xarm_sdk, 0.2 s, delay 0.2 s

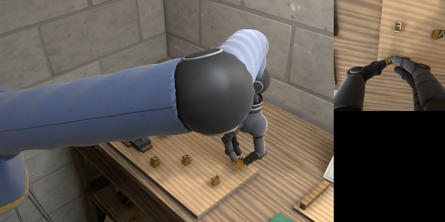R 756 -318 71, -5 5 -100, -32 95 6, 16, tips 0 -18 177, 15 17 179, -15 24 178. Camera 226 -997 829, 33 75 -57, 90 -44 -6
arm.set_servo_cartesian([755.9, -318.1, 71.3, 176.3, -1.8, -161.4])
arm.set_gripper_position(90)
arm.move_thumb(0.0, -18.1, 176.9)
arm.move_index(15.2, 17.0, 179.0)
arm.move_middle(-15.2, 23.9, 178.3)

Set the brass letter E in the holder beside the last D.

arm.set_servo_cartesian([727.4, -269.9, 100.2, 176.2, -1.6, -154.4])
arm.set_gripper_position(9)
arm.move_thumb(0.0, -12.9, 175.0)
arm.move_index(15.2, 9.3, 176.2)
arm.move_middle(-15.2, 23.8, 178.3)
